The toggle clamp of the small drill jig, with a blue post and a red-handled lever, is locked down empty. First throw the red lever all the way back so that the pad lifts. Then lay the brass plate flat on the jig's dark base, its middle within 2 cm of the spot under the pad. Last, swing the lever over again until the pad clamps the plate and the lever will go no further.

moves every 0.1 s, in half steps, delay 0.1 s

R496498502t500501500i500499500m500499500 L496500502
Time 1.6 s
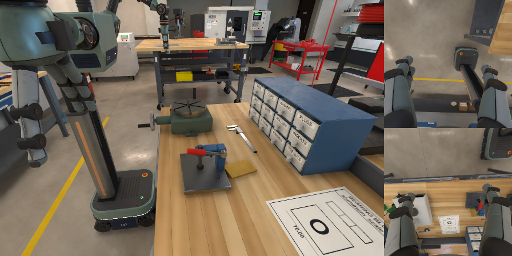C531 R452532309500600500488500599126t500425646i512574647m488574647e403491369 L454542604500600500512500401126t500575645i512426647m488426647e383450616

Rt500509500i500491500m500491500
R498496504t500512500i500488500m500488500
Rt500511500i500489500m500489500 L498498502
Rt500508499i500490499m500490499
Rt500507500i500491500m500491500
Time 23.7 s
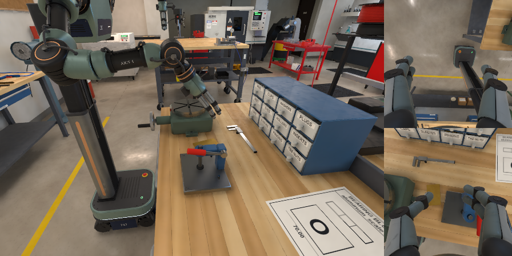C531 R516569396553583518535498406053t500465645i512535647m488535646e405521381 L454509604500600500512500401126t500575645i512426647m488426647e383417616

R449530411522496494500t500496501i500502501m500502501
R445528415524506498500
R442526425526514499500 L494498501
R444522437528520501500i500501500m500501500
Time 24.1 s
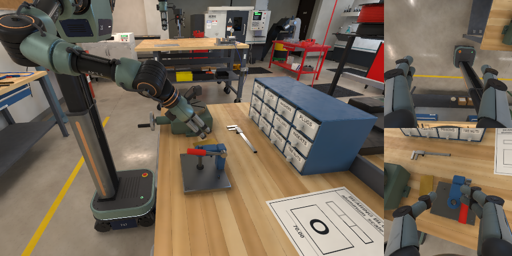C531 R506576377556577532539510408047t500468645i512532647m488532647e398507372 L454509605500600500512500401126t500575645i512426647m488426647e383417616

R447516449526522503500
R454514458525522506500
R463510471521520506500
R474506482515514505500
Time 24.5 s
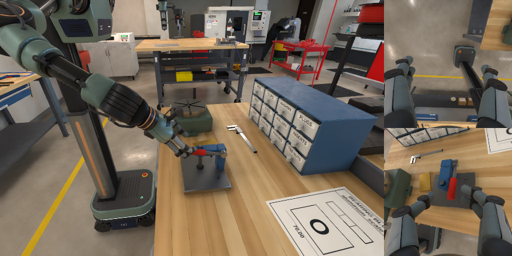C531 R494581364560571537523529407049t500466645i512533647m488533647e394502369 L454509604500600500512500401126t500575645i512426647m488426647e383417616

R485500491506508501500
hold
hold
hold
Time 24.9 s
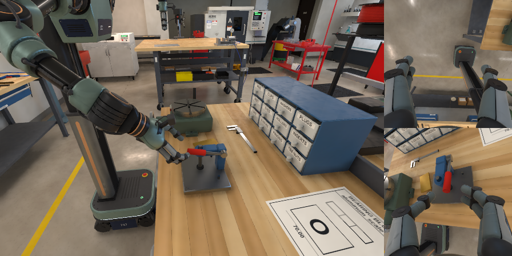C531 R491582361561570538516536408049t500466645i512533647m488533647e394500369 L454509605500600500512500401126t500575645i512426647m488426647e383417616

R496498502
R498500504t500504500i500496500m500496500
R507512509t500512500i500488500m500488500
R517526514t500512500i500488500m500488500
R524534518t500512500i500488500m500488500
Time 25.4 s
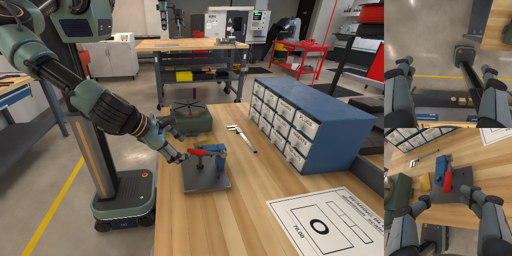C531 R492583362561570538516536408042t500470645i512529647m488530647e393503370 L454509605500600500512500401126t500575645i512426647m488426647e383417616

R526536522t500512500i500487500m500487500
R524532520500500500500t500503499i500497499m500497499
R517526512t500505497i500497498m500497498
R511516505t500510497i500495498m500495498
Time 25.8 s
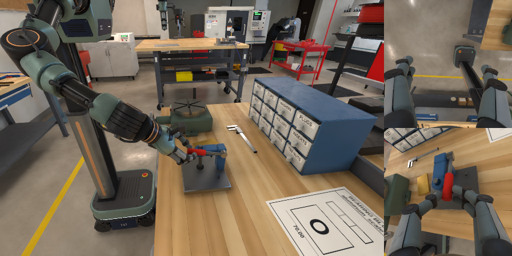C531 R498591366561569538516536408017t500481646i512515647m488516647e397517377 L454509605500600500512500401126t500575645i512426647m488426647e383417616

Ri500493499m500494499
R498498500i500492499m500494499
Rt500509497i500492498m500496499
Ri500491497m500497499
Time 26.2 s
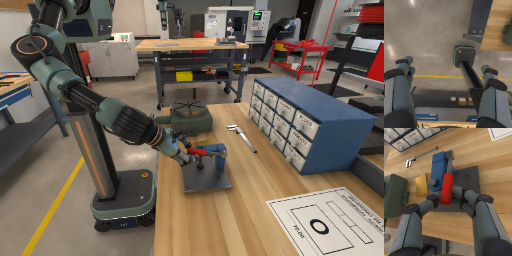C531 R499593367561569538516536408012t500484645i512515646m488511645e399520379 L454509605500600500512500401126t500575645i512426647m488426647e383417616

R500496500t500510496i500490497m500497499
R502484500496502500500t500511496i500489496m500497499
R506466501492502499500t500512495m500497499
R516444502483498494500i500487495m500497499
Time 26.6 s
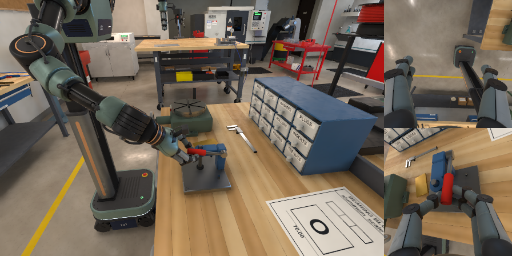C531 R499593367561570537515535408010t500485645i512515647m488508644e398519378 L454509605500600500512500401126t500575645i512426647m488426647e383417616

R524428504475494490500t500513495i500486495
R535426507471490489500
R543434508471488491500t500515494i500484494m500497499
R549440509473492493500t500516493i500483493
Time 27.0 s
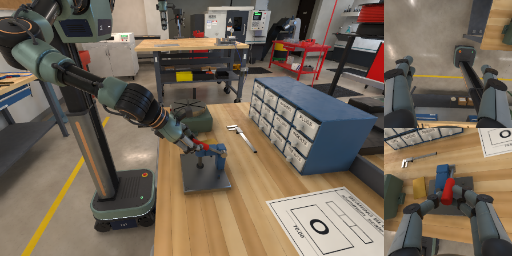C531 R503582368562573527520519404008t500485645i512516647m488506643e396509372 L454509604500600500512500401126t500575645i512426647m488426647e383417616

R559444510478498496500m500497499 L500500502
R565454512486508499500t500517492i500484493m500497499
R571462511492514499500t500518492i500483493
R573474511494514501500t500519491i500483492
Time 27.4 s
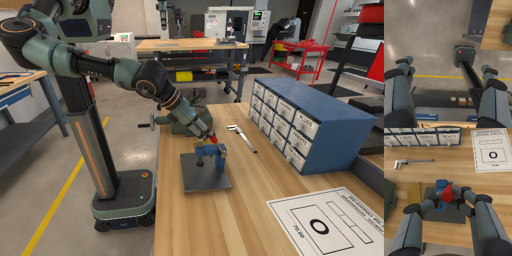C531 R513573369562577516521503402006t500485645i512514647m488503641e401511374 L453509604500600500512500401126t500575645i512426647m488426647e383416616

R571482511494514501500t500520490i500482492
R561490510t500521490i500481491
R547496507t500521489i500480490
R529498505t500521489i500478489m500500503
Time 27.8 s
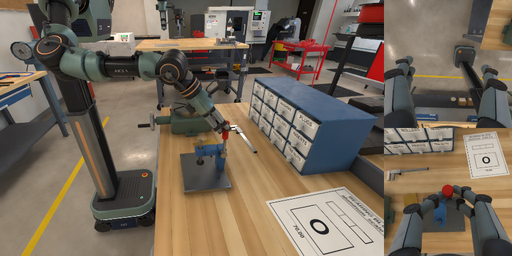C531 R525570371561579508513500401005t500486645i512515648m488502639e412521383 L453509605500600500512500401126t500575645i512426647m488426647e383416616

R516496502
Rt500522489i500476488m500502504
hold
R510496501t500517492i500481491m500502503
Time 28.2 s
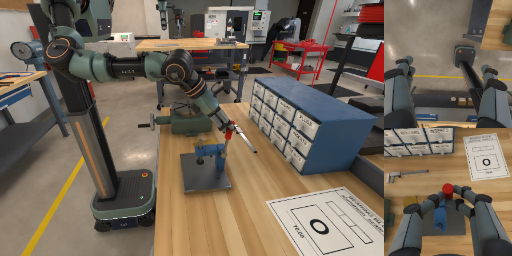C531 R527570371561579508512500401004t500486645i512515648m488501639e415522385 L453509605500600500512500401126t500575645i512426647m488426647e383416616

R500496500t500506498i500493498m500500501
R490490499t500499500i500501500m500501500
R488470499t500498500i500502500m500502500
R487452507500498500500t500496500i500502499m500504500 L494498501
